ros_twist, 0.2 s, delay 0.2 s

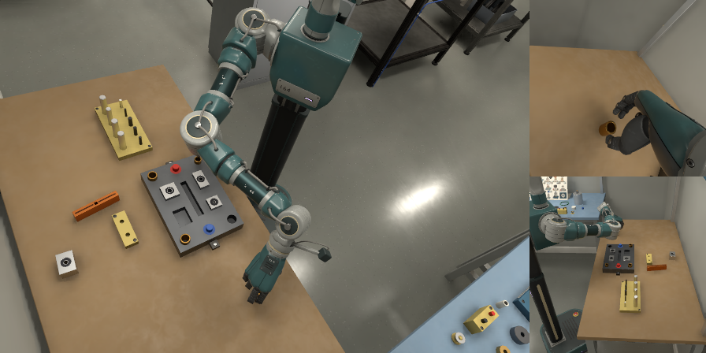R 606 155 61, 0 0 -100, 99 -11 0, 41, tips 15 19 125, 23 74 125, 7 74 126, -10 40 66, -22 39 59. Base. Camera 934 80 980, -58 -4 -81, -37 91 21

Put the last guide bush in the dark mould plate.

twist: {linear: {x: -0.003, y: -0.005, z: -0.051}, angular: {x: 0.00, y: 0.00, z: 0.00}}
gripper: {position: 0.041}
thumb: {thumb_x: 0.000, thumb_y: 0.000, thumb_z: 0.000}
index: {index_x: 0.000, index_y: 0.000, index_z: 0.000}
middle: {middle_x: 0.000, middle_y: 0.000, middle_z: 0.000}
ring: {ring_x: 0.000, ring_y: 0.000, ring_z: 0.000}
little: {little_x: 0.000, little_y: 0.000, little_z: 0.000}
cmd_vel: {linear: {x: 0.000, y: 0.000}, angular: {z: 0.00}}
